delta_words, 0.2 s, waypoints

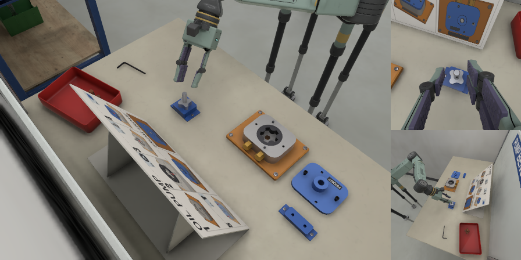R -24 650 625, -32 75 -58, -88 0 48, 36. Base. Camera 766, -1 82 57, 100 1 0

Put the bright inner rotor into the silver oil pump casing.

R left 2 down 8 near 3
